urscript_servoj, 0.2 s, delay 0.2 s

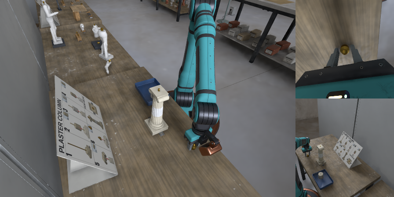R joints -38 -5 125 0 60 -32, 443 303 18, -1 0 -100, -94 34 0, 37. Camera 913 439 717, -54 -50 -68, -69 72 2
servoj([-0.6694, -0.0951, 2.1854, 0.0009, 1.0552, -0.5572])
rq_move(170)

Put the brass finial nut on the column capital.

servoj([-0.6685, -0.0918, 2.1905, 0.0008, 1.0458, -0.5581])
